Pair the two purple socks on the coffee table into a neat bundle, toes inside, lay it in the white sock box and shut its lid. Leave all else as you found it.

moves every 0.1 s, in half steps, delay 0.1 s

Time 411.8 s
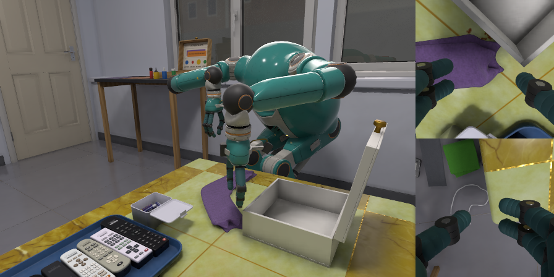C516 R506572526500600499432499426027t500478645i512522646m488521646e463525585 L517580403500600507504507400061t500540646i512462646m488462646e585515430

hold
hold
L490530504500486500500
L480560511500474500500
L478576511502472500500
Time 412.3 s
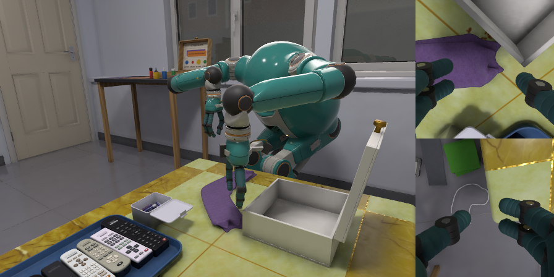C516 R506571526500600500432500426027t500478645i512522646m488521646e463525585 L516582404499600507508507401061t500540646i512462646m488462646e584516430

L480572511500476500500
L488564506500486500500
L496546502
L500526500500498500500
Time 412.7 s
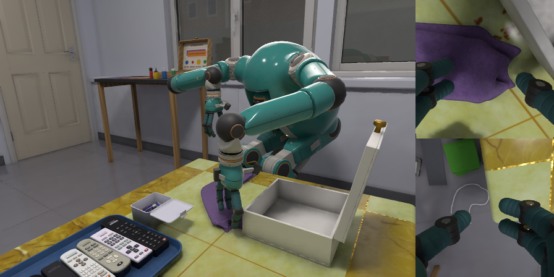C516 R506572526500600500432500426027t500478645i512522646m488521646e463525585 L512597406499600507524507403061t500540646i512462646m488462646e580524431

hold
R498502500
hold
Lt500496500i500504500m500504500
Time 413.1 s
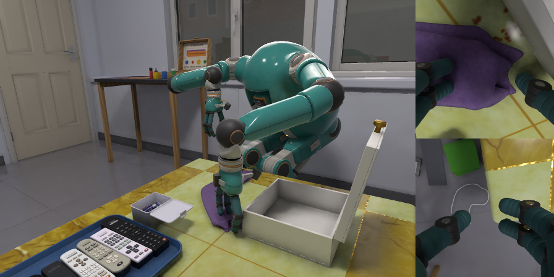C516 R506572526500600500432500426027t500478645i512522646m488521646e463525585 L512599405499600506526506404060t500539645i512462646m488462646e579525432

L500506504t500495500i500505500m500505500
L500504508504502502500i500505500
L498502512t500495500i500505500m500505500
L498502512506500502500t500495500i500505500m500505500
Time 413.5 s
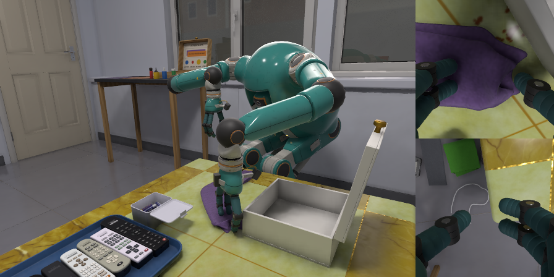C516 R506572526500600500432500426027t500478645i512522646m488521646e463525585 L512599406498600507525507403054t500537645i512466647m488466646e580525432

L498504510t500495500i500505500m500505500
L498504510506500500500t500495500i500505500m500505500
L498504510t500495500i500505500m500505500
L496504510506500502500t500495500i500505500m500505500
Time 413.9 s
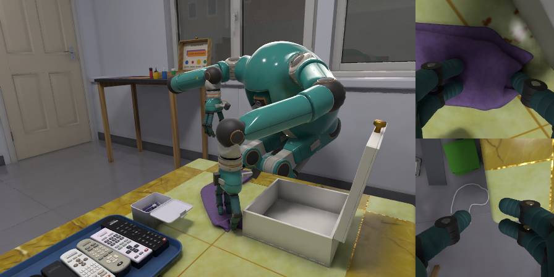C516 R506572526500600500432500426027t500478645i512522646m488521646e463525585 L512599408498600509525509404045t500534645i512472647m488472646e580525432

L496504510506500502500t500495500i500505500m500505500
L498506510508502502500t500495500i500505500m500505500
L498506512510502502500t500495500i500505500m500504500
L498506512510500504500t500495500i500505500m500504500
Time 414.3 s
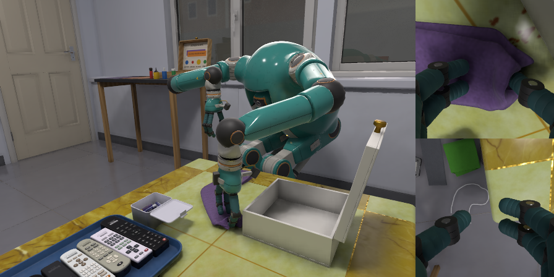C516 R506572526500600500432500426027t500478645i512522646m488521646e463525585 L511599409497599512525513404037t500531646i512478647m488477646e580525432

L498508512508500502500t500495500i500505500m500504500
L498508512t500495500i500505500m500504500
L497510514t500495500i500505500m500504500e496498500
L498510512t500495500i500505500m500504500
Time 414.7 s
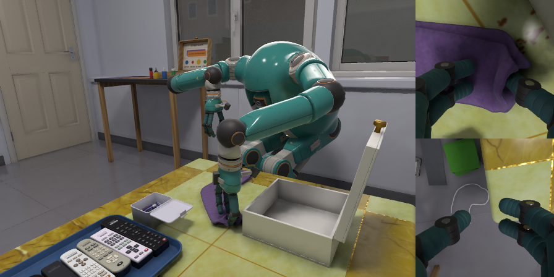C516 R506572526500600500432500426027t500478645i512522646m488521646e463525585 L511599411496599515525516405028t500528645i512484647m488482646e580526432

L498510512504502502500t500495500i500505500m500504500
Lt500495500i500505500m500504500
Lt500495500i500505500m500504500
Lt500495500i500505500m500505500
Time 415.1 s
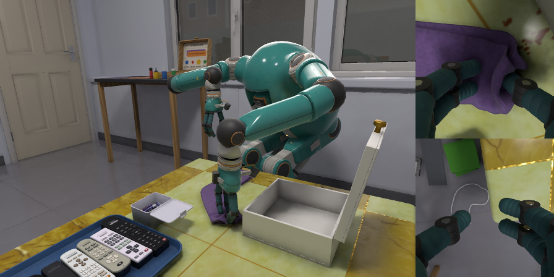C516 R506572526500600500432500426027t500478645i512522646m488521646e463525585 L511599412495599515525516405020t500524645i512489647m488486646e580525432

Lt500495500i500505500m500505500
Li500506500m500505500
Lt500496500i500506499m500505500
L500502506502500498500t500496500i500506499m500505500
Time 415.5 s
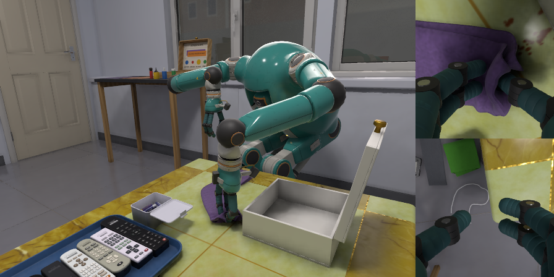C516 R506572526500600500432500426027t500478645i512522646m488521646e463525585 L510599412495599516525517405010t500520645i512494647m488491647e580525432

L497478518492500496500m500506500
L491450532480500495500t500496500i500503500m500506500
L484438555468500493500t500495500m500505499
L479450579462500489500t500495500
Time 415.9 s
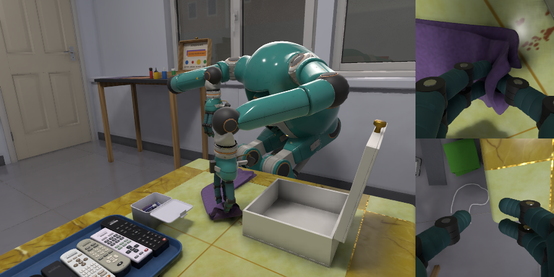C516 R506572526500600500432500426027t500478645i512522646m488521646e463525585 L509592417498600506525506403001t500516645i512499647m488497647e581522431

L476476595459500488500t500495500
L476504597459500488500t500494500m500502500
L479526579464500489500t500493499
L484536557474500493500t500492496i500506497m500506497
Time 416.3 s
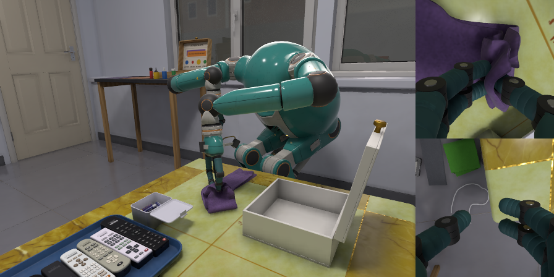C516 R506572526500600500432500426027t500478645i512522646m488521646e463525585 L505589436506597475524475406000t500514647i512498647m488497648e574521432

L491526530486500497500t500479489i500517491m500517491
Lt500468481i500525485m500525485
Lt500465478i500527483m500527483
hold
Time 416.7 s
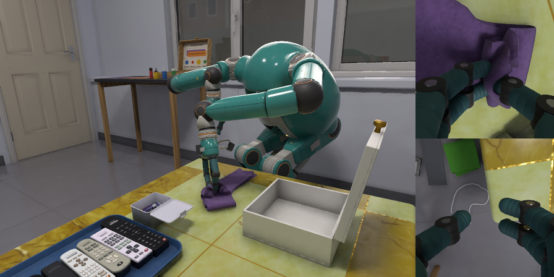C516 R506572526500600500432500426027t500478645i512522646m488521646e463525585 L503593441508594466523465409000t500512646i512499647m488500646e567525435

hold
hold
L502502500
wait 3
L500500502512500504500t500470481i500522486m500521486
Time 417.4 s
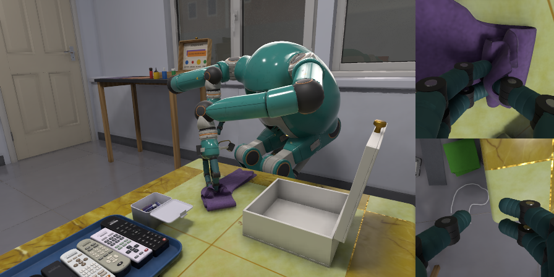C516 R506572526500600500432500426027t500478645i512522646m488521646e463525585 L503593441508594466523465409000t500512646i512499647m488500646e567525435

L498500506526500507500t500488492i500503495m500502495
L495500514536500509500t500511499i500480500m500479500
L493500526540500510500t500520500i500473500m500476500
L491500534540500510500t500523502i500471501m500471501
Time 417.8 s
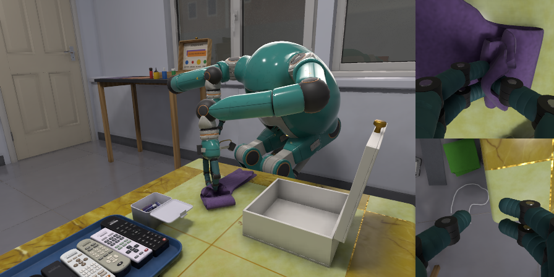C516 R506572526500600500432500426027t500478645i512522646m488521646e463525585 L503594443505598482525482405000t500511644i512494645m488495645e571525434

L489496536536500511500t500513501i500484500m500483501
L491480530522500507500t500504500i500495500m500493500
L497462516m500499500
L506458488506500502500t500499500e512472494
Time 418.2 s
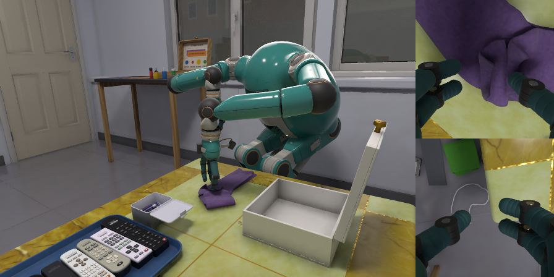C516 R506572526500600500432500426027t500478645i512522646m488521646e463525585 L501592450498600507525507403046t500532646i512469646m488470646e575525433

L518466455508500502500
L533480419512500502500
L542494398516500503500
L538500402514500503500
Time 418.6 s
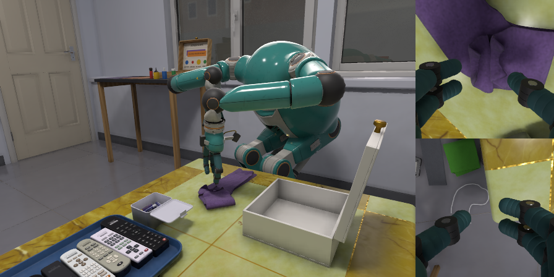C516 R506572526500600500432500426027t500478645i512522646m488521646e463525586 L504585442497599513525513404044t500531645i512470646m488470646e580520431

L529500427510500504500
L515500461
hold
hold
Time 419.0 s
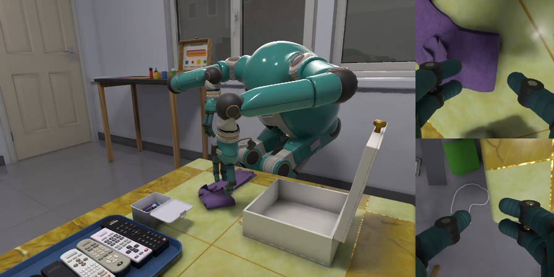C516 R506572526500600500432500426027t500478645i512522646m488521646e463525585 L510585426494598521525522406044t500531645i512470646m488470646e586518430

L500500502500500500500
hold
L500504500
L492522504
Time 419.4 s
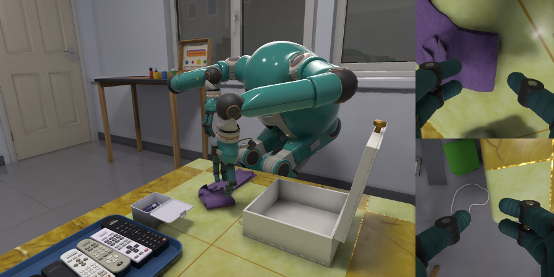C516 R506572526500600500432500426027t500478645i512522646m488521646e463525585 L510585427494598521525522406044t500531645i512470646m488470646e586518430

L484540509500502500500
L484550509
L488550506500502500500
L494542504
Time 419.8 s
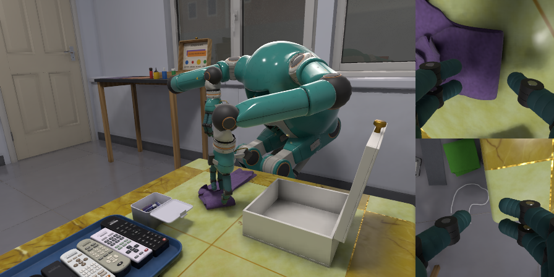C516 R506572526500600500432500426027t500478645i512522646m488521646e463525585 L508593428495598521524522405044t500531645i512470646m488470646e583522431

L496532502
L498518498
L500506500
hold
